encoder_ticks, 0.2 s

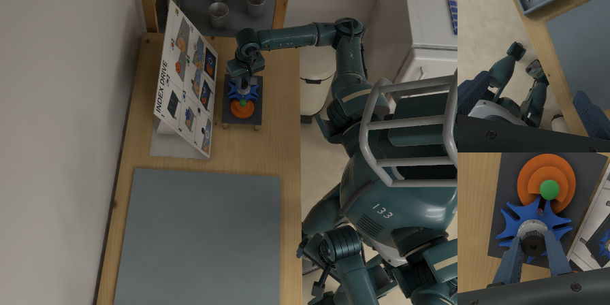R joints 113 124 -110 116 -102 95 78, 206 -550 103, 0 0 -100, 100 9 0, 29. L joints 115 41 -82 132 -60 94 -57, 273 117 289, 0 0 -100, 50 -87 0, 110. Torso joints 430. Base. Camera 606 316 1460, -18 -42 -89, -94 34 3
3339,3455,796,3363,891,3130,2938,29,3357,2511,1109,3544,1368,3122,1404,110,430,0,0,2048

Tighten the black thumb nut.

3367,3463,780,3364,878,3144,3162,26,3356,2511,1108,3546,1366,3121,1405,110,432,0,0,2048
